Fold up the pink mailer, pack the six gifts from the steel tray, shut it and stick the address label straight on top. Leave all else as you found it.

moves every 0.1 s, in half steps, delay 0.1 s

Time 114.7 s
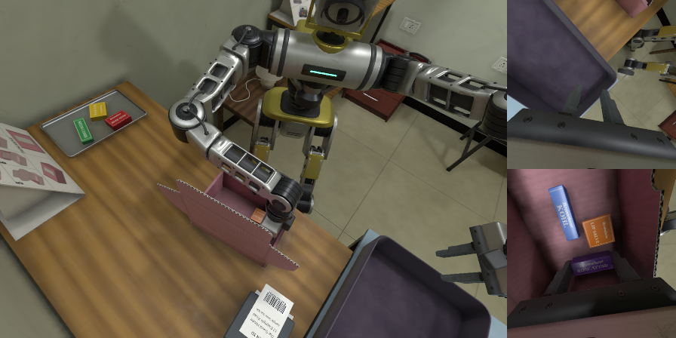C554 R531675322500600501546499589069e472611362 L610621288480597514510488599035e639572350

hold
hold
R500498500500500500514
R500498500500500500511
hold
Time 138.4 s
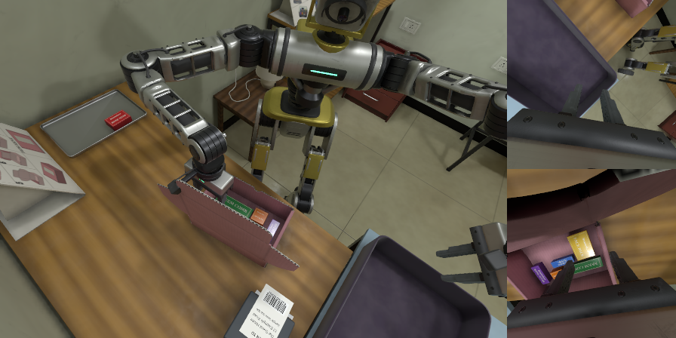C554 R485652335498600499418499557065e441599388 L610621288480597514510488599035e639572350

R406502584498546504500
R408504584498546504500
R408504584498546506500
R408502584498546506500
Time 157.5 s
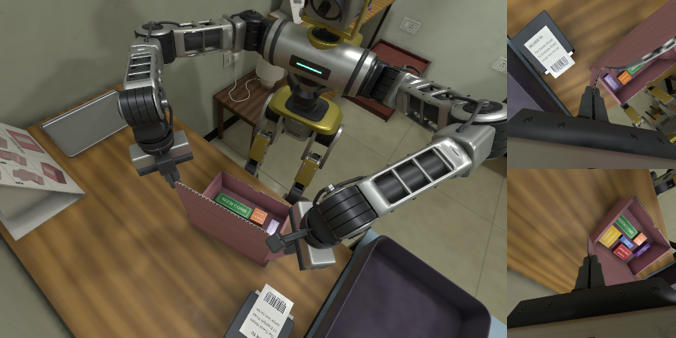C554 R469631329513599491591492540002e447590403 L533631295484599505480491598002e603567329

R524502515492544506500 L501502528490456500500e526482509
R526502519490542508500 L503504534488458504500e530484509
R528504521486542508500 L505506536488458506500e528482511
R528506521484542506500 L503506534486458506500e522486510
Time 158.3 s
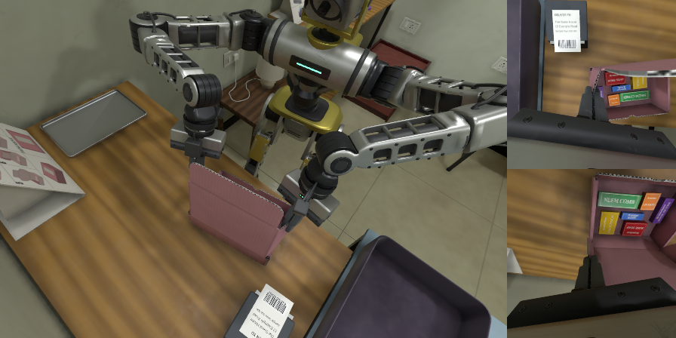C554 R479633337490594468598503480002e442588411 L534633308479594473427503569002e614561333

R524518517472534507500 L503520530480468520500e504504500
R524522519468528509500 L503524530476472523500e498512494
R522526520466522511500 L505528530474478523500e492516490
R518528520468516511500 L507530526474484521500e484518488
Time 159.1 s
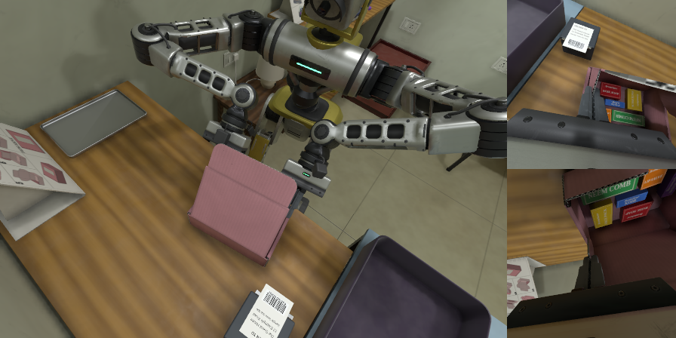C554 R487642345467570437588498452002e441594411 L536642319467569436411498545002e611565330

R502500498502500500500
hold
L500504502502502498528
hold
L500502498
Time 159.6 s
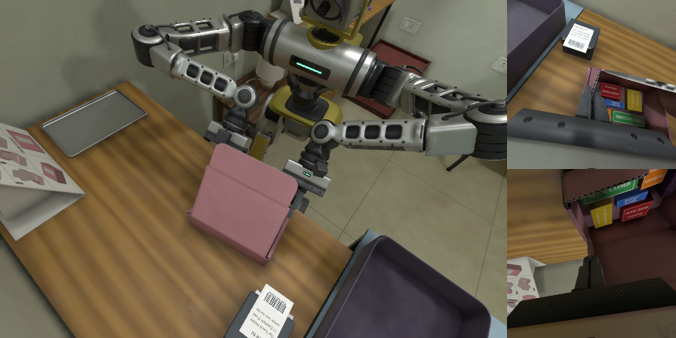C554 R488642345467570436588498452002e441595411 L536642320466569436411498545020e610566330

R498502500
L502496502502498500500
L513474524510498496500
L525450539522500492500
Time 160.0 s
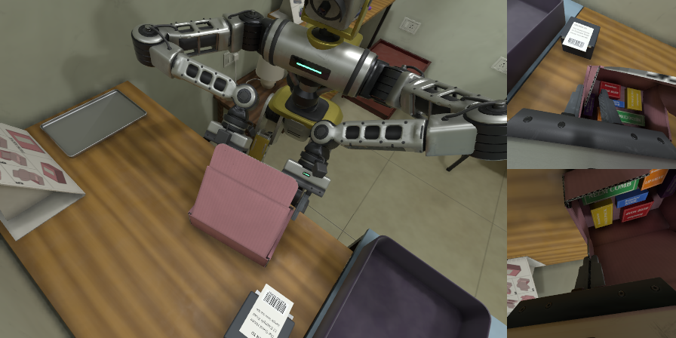C554 R487642345467570437588498452002e441595411 L536642320467570436410498545030e610566330

L537454525536502499500
L544470499548502513500
L546478483554502521500e645564527
L544478481555502523500
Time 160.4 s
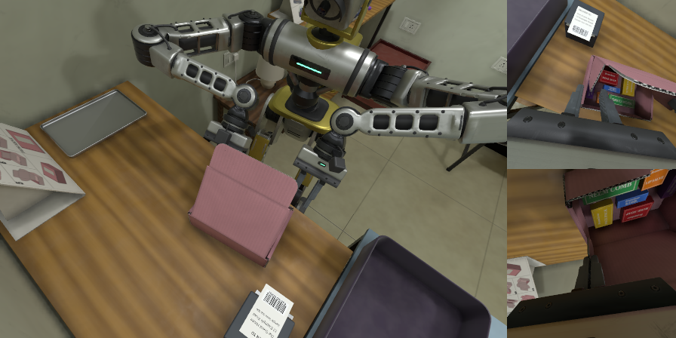C554 R487642345467570437588498452002e441595411 L543634324465582455411486543030e629564335

L542478481555502523500
L538476483553502523500
L528480485553504523500
L518486488555504523500
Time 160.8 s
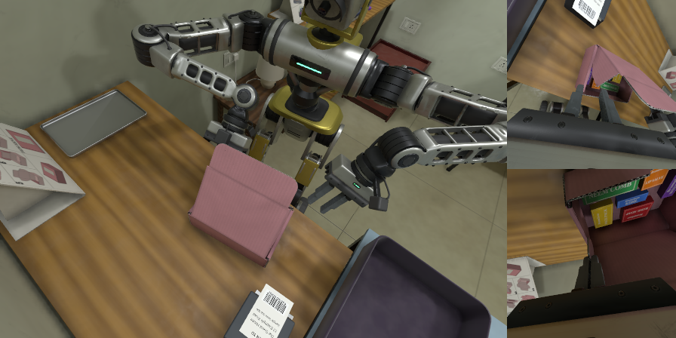C554 R487642345467570437588498452002e441595411 L552629320450586490417456533030e650578342

L506490490555502523500
L496492492552502521500
L492494492552504521500
L490494492555502523500
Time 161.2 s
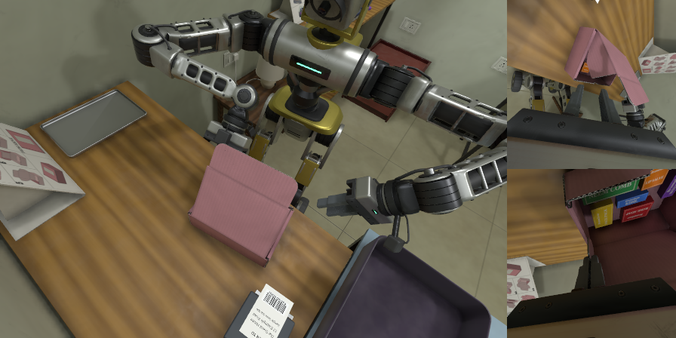C554 R487642345467570437588498452002e441595411 L554626318437574523426433512030e651584342

L492492492555502523500
L492490490553502523500
L494490488553502523500
L494490488554502521500
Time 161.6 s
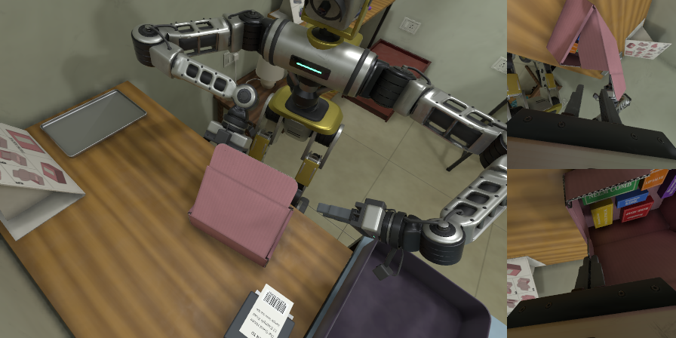C554 R487642345467570437588498452002e441595411 L552624316427548549439423484030e646589337

L490490490554502521500
L484490494553502523500e464528481
L478492502553502523500
L472492511555502523500
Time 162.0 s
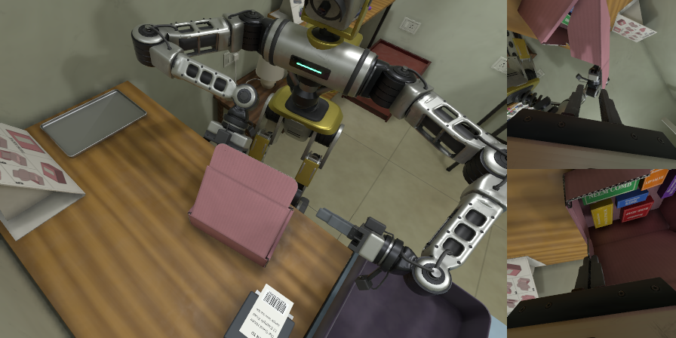C554 R487642345467570437588498452002e441595411 L550622314423513562451426454030e639595332

L468494515555502523500
L470496515550502521500
L482498508530500513500
L494500504510500504500
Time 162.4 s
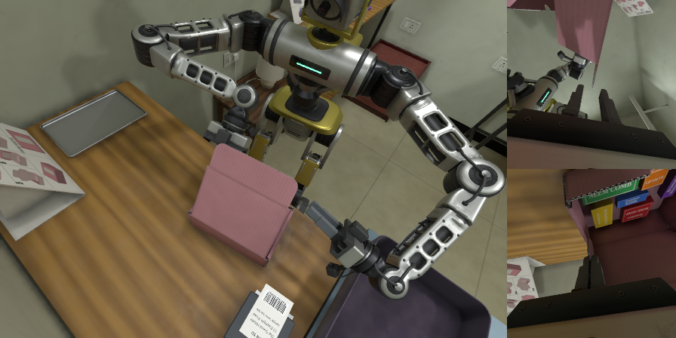C554 R487642345467570437588498452002e441595411 L544621316425476561461442429030e632605329

hold
hold
L482494512
L467488525498500502500
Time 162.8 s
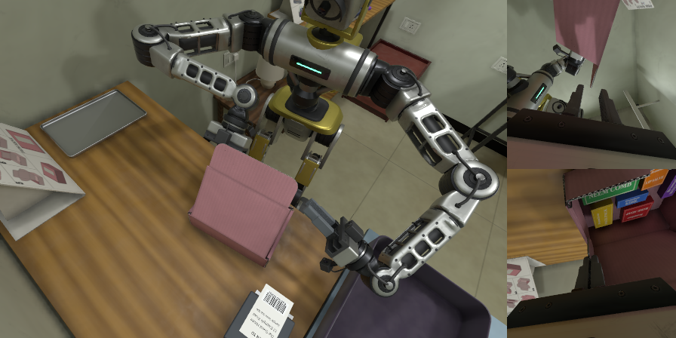C554 R487642345467570437588498452002e441595411 L544621317425472560462444426030e632606329

L463486529498500502500
L471488525
L474490521498500500500
L478492516
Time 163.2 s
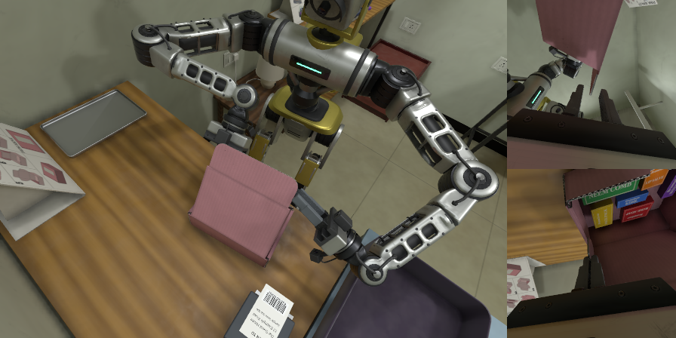C554 R487642345467570437588498452002e441595411 L537618322425472560463443427030e631605329

hold
L496500502
hold
hold
R500502498500500500526 L500500500500500500470
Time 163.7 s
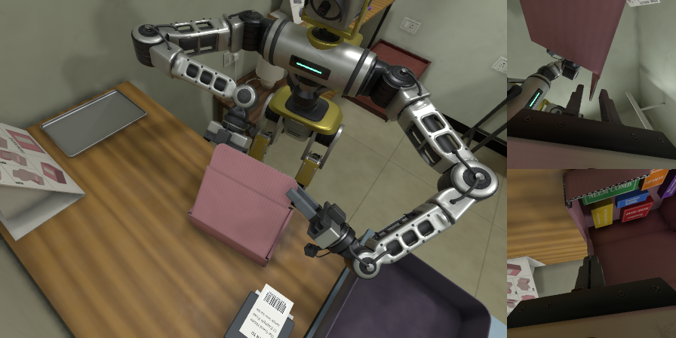C554 R487642345467570437588498452002e441595411 L534617325425472560463443427030e630605328

hold
hold
hold
R502494504502500500500
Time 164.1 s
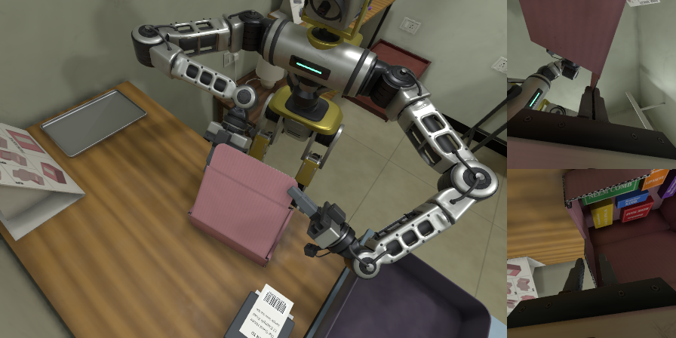C554 R487642345467570437588498452028e441595411 L534617325425472560463443427002e630605328

R513472526510500496500
R519450550518498492500
R491454562518490494500
R455474559516480500500 L502502500496500502500
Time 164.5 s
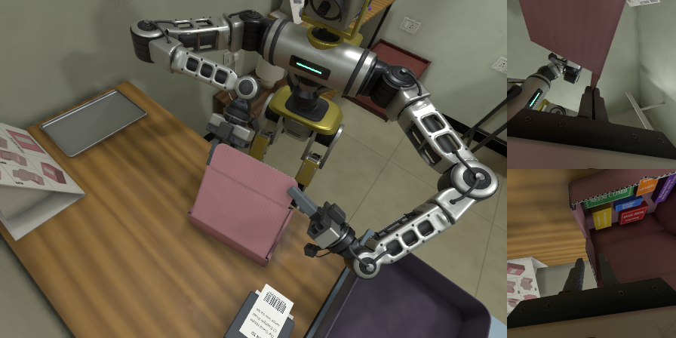C554 R490637350470575441588499453028e441591412 L534617325425472560463442427002e630605328

R439492527518466506500 L502508506480500510500e496494498
R440498491522456508500e476492579 L506514512464500519500
R441502473524452507500 L508518516457500523500
R445502471524452507500 L508520516455500523500
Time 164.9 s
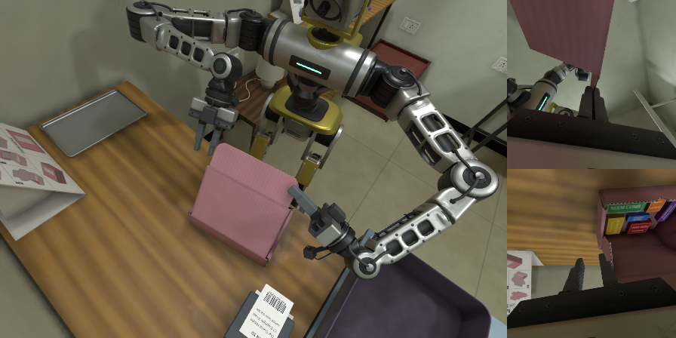C554 R479634356480582447596506474028e434589430 L534618326427475564467431436002e629604328

R455502467522450508500 L508522514453500525500
R467500461522450508500 L506522510453500525500
R485500456524450507500 L506526510453500525500
R501502452524450509500 L506528510453500525500
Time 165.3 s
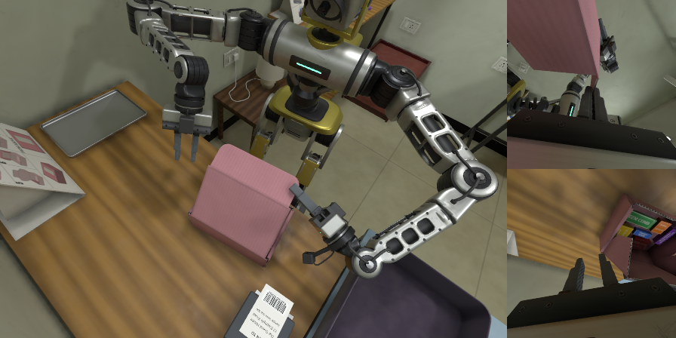C554 R469634349493590457599513511028e433589433 L536623329431485571481409463002e630605328

R513502446522450510500 L506530510453500525500
R519502444522452508500 L504530508455500523500
R519500442522452508500 L504530508455500523500e510494504
R523502441522452508500 L504532506455500525500
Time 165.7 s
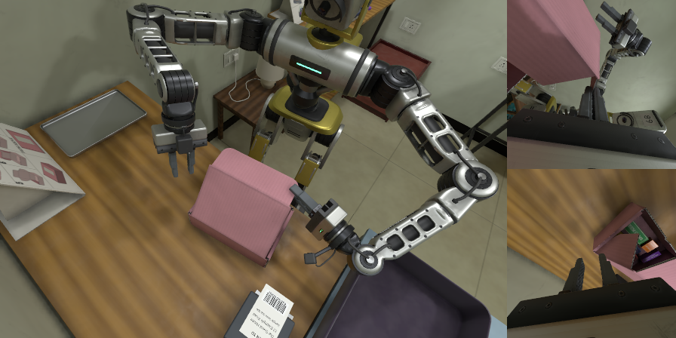C554 R471634338501596473587513548028e438587417 L537628331432498573498400496002e631606329

R535508443522452508500 L502532504453500525500
R553514443522454508500 L502532504453500525500
R569522448518460508500 L502532502455500523500
R581528454514470506500 L502532502455500523500
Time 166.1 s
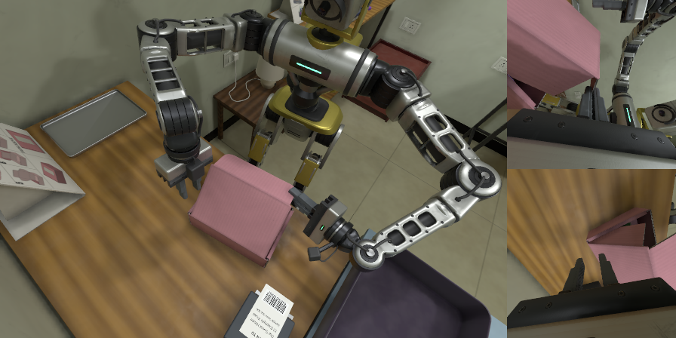C554 R478636326503599490564506576028e452586398 L538635333431511572516406530002e634606330

R579532460510476506500 L500532498455500525500
R571536466508480504500 L500530498455500525500
R544538479504488502500 L500532498455498525500
R518540490 L500530498455498525500e518500510
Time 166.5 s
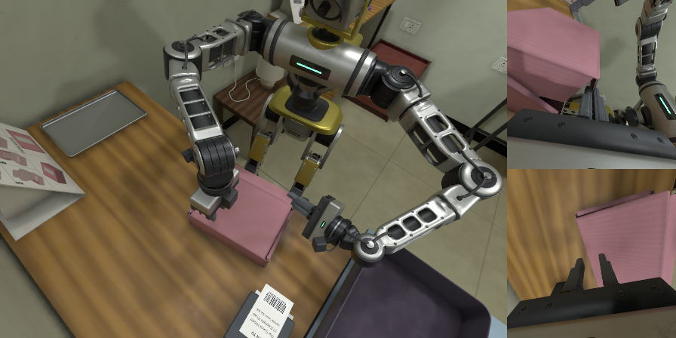C554 R495642317500600500548500588028e469589384 L538642333429522567531425558002e637608332

R504536498500498500500 L500526500462500519500
R504530502 L500518500472500515500
R502526502 L502516502478502510500
R500524502 L502510500482502510500
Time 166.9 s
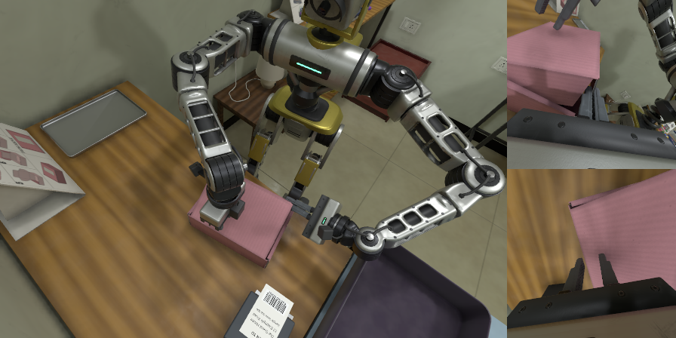C554 R498650316500600501546499589028e472593383 L538647333425529559539448576002e640608333

R498522500 L500510500486500508500
R498522500 L500506498490500506500
R496524496 L496506494488500508500
R494524492 L494510488484500508500
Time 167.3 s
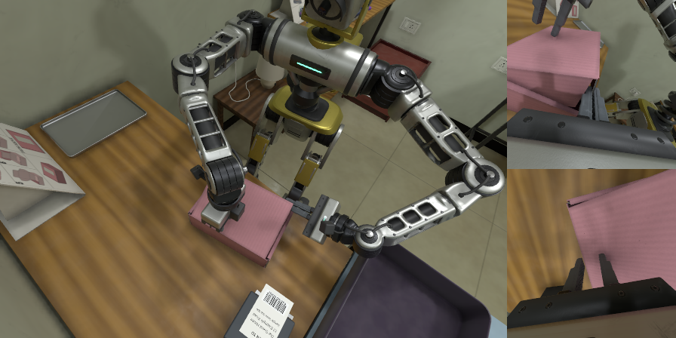C554 R498653316500600501546499589028e471595383 L538650333423531556542458580002e641609334

R492524488 L492510486488500508500
R490524486 L492508486492500504500
R492522490 L494508490492500504500
R496524496 L496512496490500506500
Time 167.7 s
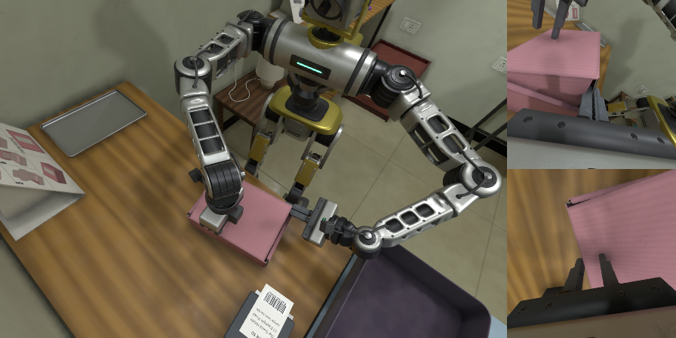C554 R497653315501600502545498589029e473595382 L537652331422532554544467584002e640610334

L498514502492500506500
L500514502494500504500
R498518500 L500514502494500504500
R498514502 L500514504494500504500
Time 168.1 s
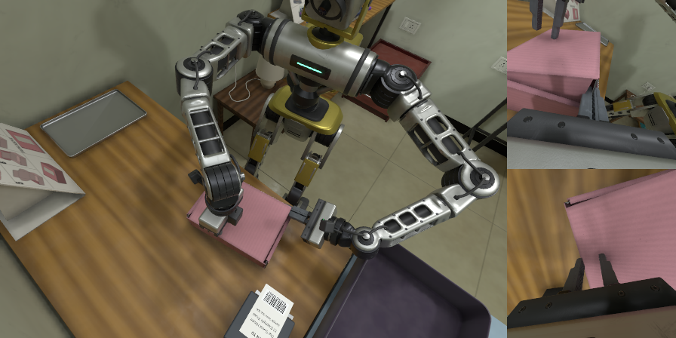C554 R497654315500600502545498589029e473596382 L537655331421533552545473585002e640612335

L500508502
hold
hold
R498508498 L498500498500500502515
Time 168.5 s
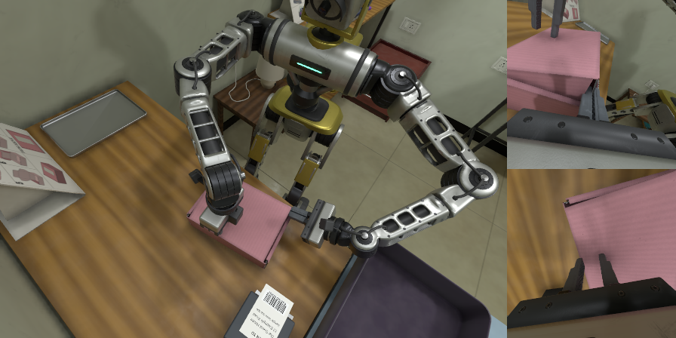C554 R497655315500600502546498589028e473596382 L538657332421533551545476586002e641613335

R498506500 L498500500498500502508
Le502512504
Le504522508
Le506528512
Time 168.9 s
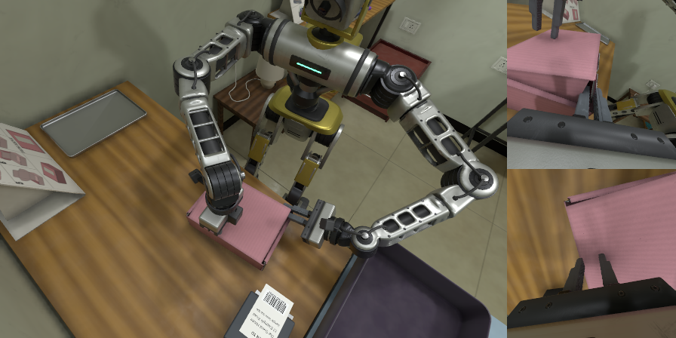C554 R497655315500600501546499589028e472596382 L537656331420533551545477586010e641613335

Le504528512
Le502530512
Le502532514
Le500534514
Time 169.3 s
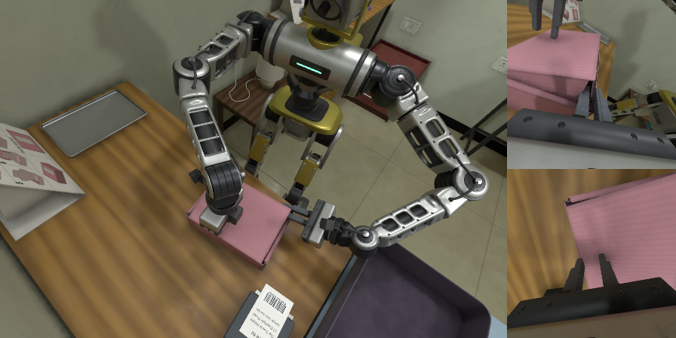C554 R497655315500600501546499589028e472596382 L537656331420533551545477586010e642619338

Le500528512
R502504502 L500500502
R502504504 L512496496
R502504506 L532488483
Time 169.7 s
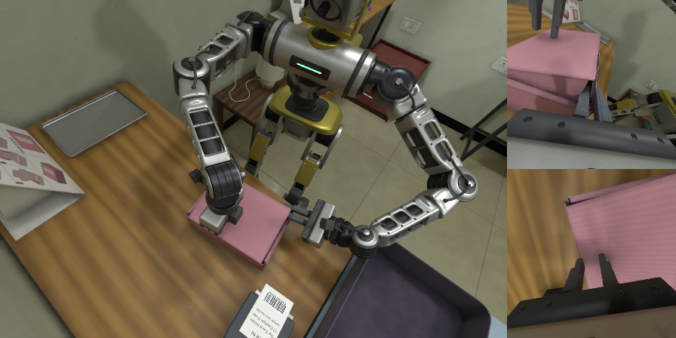C554 R497655315500600501546499589028e472596382 L538656332420533551545477586010e642625340

R504508506 L549480469
R504512508 L555478465
R504516510 L547474463508492500500
R506522510 L525468461522478502500
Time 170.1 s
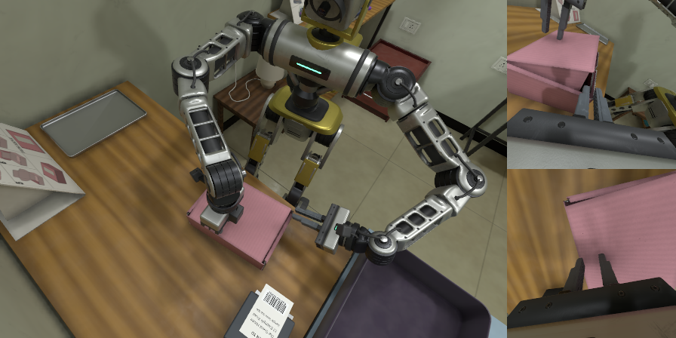C554 R497655316500600500546500589028e471596383 L547653327420533551545477586010e647621342

R504524510 L509462462532466505500
R504522510500500500500 L503462460534462505500
R504522510 L505462460534462505500
R504522510 L505462460536460505500
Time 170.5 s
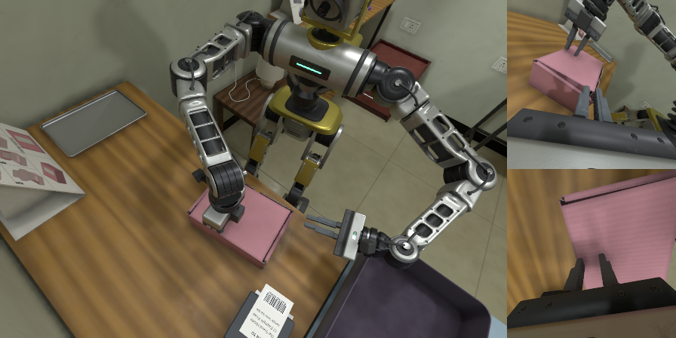C554 R498658318500600500546500589028e470597384 L550645318410522538527460588010e652618345

R504520508 L505464460536460505500
R504520508 L505466458536462503500
R504522508 L505470458534462505500
R502524506 L503478460534460505500
